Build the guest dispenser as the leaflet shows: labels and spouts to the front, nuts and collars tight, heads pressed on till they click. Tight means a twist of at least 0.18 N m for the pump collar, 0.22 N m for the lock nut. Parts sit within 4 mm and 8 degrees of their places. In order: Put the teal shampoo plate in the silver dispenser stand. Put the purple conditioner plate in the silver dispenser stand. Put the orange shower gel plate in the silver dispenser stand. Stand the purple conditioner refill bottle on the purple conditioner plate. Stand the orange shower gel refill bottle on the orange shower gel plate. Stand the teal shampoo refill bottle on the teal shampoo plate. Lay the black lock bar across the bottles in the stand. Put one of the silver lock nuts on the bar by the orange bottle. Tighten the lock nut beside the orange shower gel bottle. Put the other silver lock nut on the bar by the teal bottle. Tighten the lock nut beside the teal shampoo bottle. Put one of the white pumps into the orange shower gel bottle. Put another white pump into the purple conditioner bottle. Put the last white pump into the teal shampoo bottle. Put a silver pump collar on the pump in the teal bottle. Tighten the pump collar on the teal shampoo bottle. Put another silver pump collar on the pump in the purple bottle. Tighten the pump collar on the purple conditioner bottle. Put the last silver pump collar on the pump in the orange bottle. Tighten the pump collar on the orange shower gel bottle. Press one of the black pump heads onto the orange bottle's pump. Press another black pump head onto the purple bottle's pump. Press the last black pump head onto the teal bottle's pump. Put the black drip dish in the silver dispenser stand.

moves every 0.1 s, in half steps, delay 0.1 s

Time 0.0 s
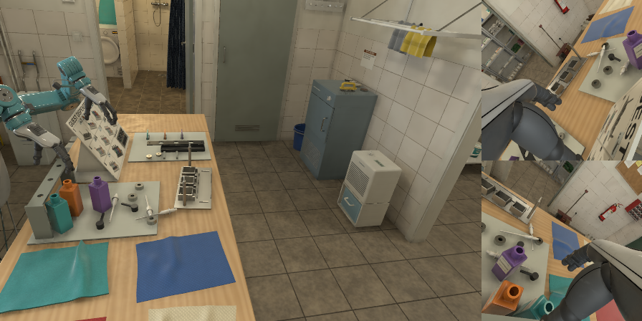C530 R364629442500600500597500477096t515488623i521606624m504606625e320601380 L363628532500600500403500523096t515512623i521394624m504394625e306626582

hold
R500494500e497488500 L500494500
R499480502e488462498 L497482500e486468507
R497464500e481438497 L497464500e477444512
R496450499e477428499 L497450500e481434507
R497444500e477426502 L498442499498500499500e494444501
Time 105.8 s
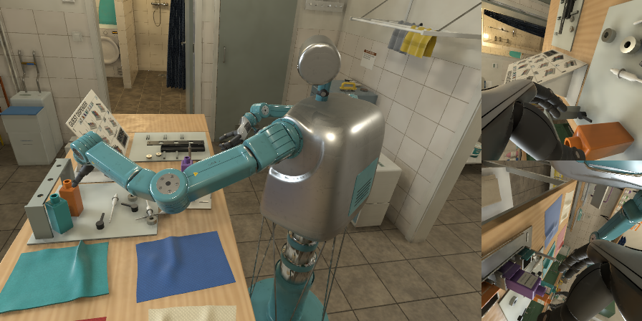C530 R491640525413548491510500401068t515505624i521588625m504588626e591623587 L376646453446584497507501400061t515491625i524414626m507415625e463615399

hold
hold
L493508499
L484518500500502500500
L476530498
L471538497499502502500
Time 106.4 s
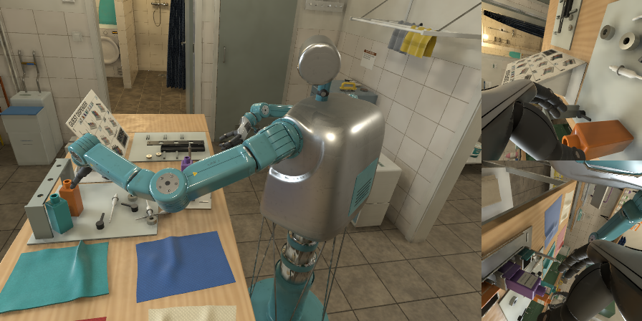C530 R491640525413549491510500401068t515505624i521588625m504588626e591623587 L374648453446584497506501400061t515491625i524414626m507415625e463615400

L471542497
L473540498
L479534500
L486526501
hold
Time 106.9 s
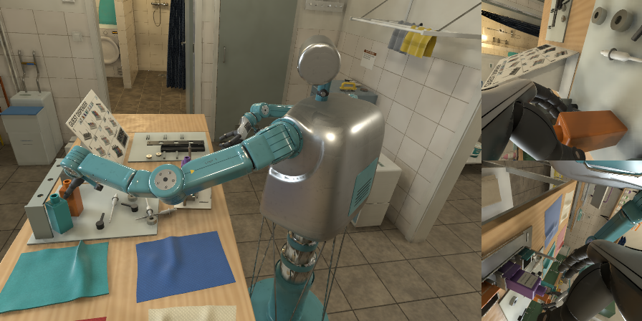C530 R491640525413549491510499401068t515505624i521588625m504588626e591623587 L367658453446584497505500400061t515491625i524414626m507415625e460618410

L498504499
hold
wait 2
Lt500496500i500503500m500505500
hold
Li500503500m500505500
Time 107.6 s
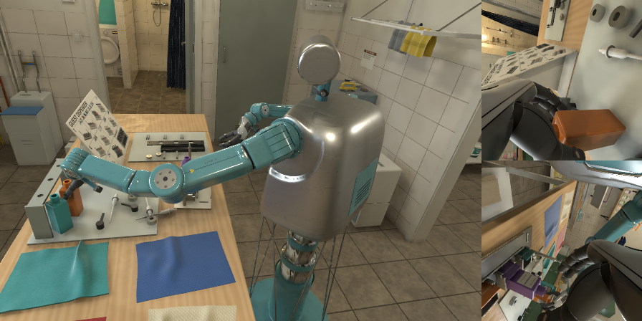C530 R491640525413549491510499401068t515505624i521588625m504588626e591623587 L367659452445584497505500400058t515490625i524416626m507417625e460618411

Lt500496500i500504500m500505500
Li500504500m500505500
Lt500497500i500504500m500505500
Lt500496500i500505500m500505500
Lt500496500i500505500m500505500
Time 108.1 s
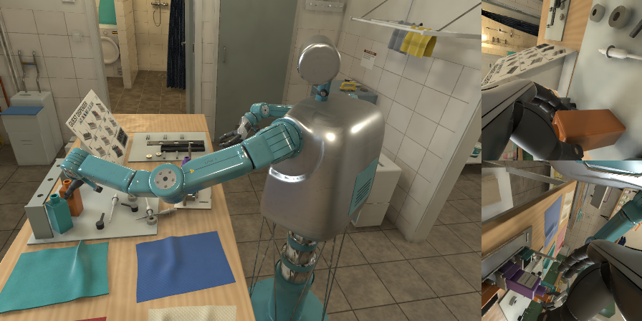C530 R491640525413549491510499401068t515505624i521588625m504588626e591623587 L367659452445584497505500400047t515485625i524421626m507424625e460618411

Lt500500499i500506500m500501500
Li500506500
Li500507500
Lt501492499i500503499m500504499
Lt501483498i499505498m499507498
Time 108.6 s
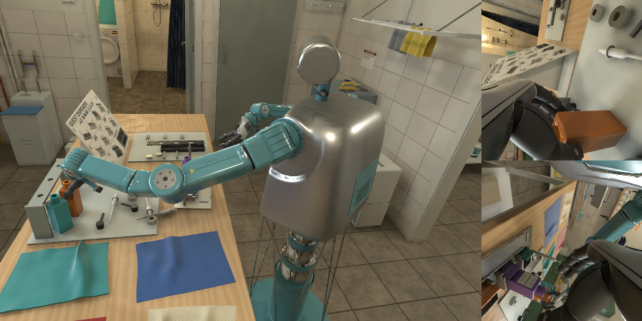C530 R491640525413549491510499401068t515505624i521588625m504588626e591623587 L367659452445584497505500400044t515486624i524428626m507426626e460618411

Lt502477496i499507497m499510497
Lt501480496i499509498
hold
Lt501481497
L500498500i499510498
L502488501
